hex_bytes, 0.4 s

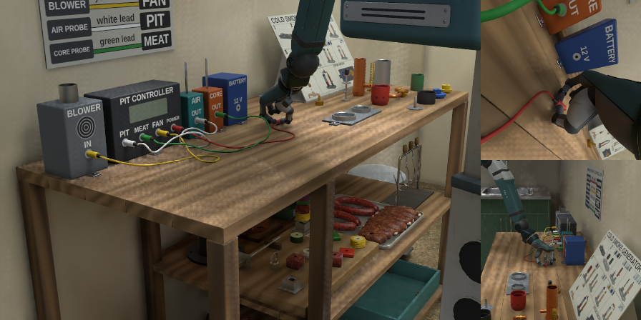R 101 390 1558, 24 90 37, -78 -5 62, 1, tips 16 34 106, 22 54 109, 7 46 63. Base. Camera 1192, -1 30 95, 100 2 0

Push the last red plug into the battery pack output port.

8027F97F9800800800FFF81182D8048017F97FA800800800800800800
